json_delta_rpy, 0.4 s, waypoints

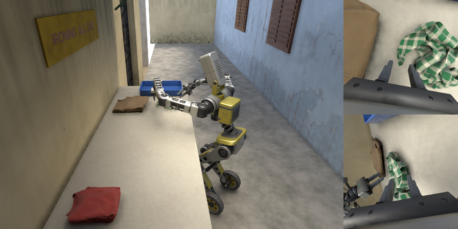R 509 -143 74, 52 66 -55, -23 -51 -83, 33. L 602 75 81, 23 -24 -94, -82 -57 -6, 42. Base. Camera -704 1561 923, 54 -71 -45, -79 -61 -1

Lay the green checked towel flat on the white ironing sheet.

{"right": {"position": {"x": 5.0, "y": 4.2, "z": -21.5}, "rotation": {"roll": 6.3, "pitch": 3.3, "yaw": -5.0}}, "left": {"position": {"x": 6.7, "y": -8.3, "z": -24.6}, "rotation": {"roll": -2.2, "pitch": 2.5, "yaw": 4.9}}}
